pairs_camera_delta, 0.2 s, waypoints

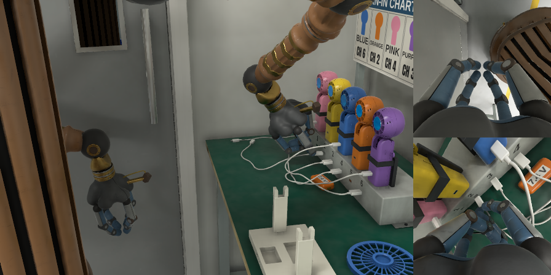R 313 36 1292, 61 70 37, -78 61 14, 0, tips 0 35 115, 9 3 177, -1 -7 140, -11 3 178. L -250 263 1269, 16 87 46, 82 14 -56, 16, tips 0 18 179, 18 0 178, 0 -18 179, -17 0 178. Base. Camera 1386, -4 -92 -38

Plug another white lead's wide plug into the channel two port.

R: position x=+0 y=+3 z=+0 rotation rx=-0.1 ry=+0.4 rz=-0.3 thumb thumb_x=+0 thumb_y=-1 thumb_z=+5 index index_x=-12 index_y=-5 index_z=-7 middle middle_x=+1 middle_y=-6 middle_z=-10 ring ring_x=+12 ring_y=-5 ring_z=-7 | L: position x=+0 y=+0 z=+0 rotation rx=+0.1 ry=+0.0 rz=+0.1 grip=-1 thumb thumb_x=+0 thumb_y=+0 thumb_z=+0 index index_x=+0 index_y=+0 index_z=+0 middle middle_x=+0 middle_y=+0 middle_z=+0 ring ring_x=+0 ring_y=+0 ring_z=+0 | base forward=+0 left=+0 turn_left=+0.0
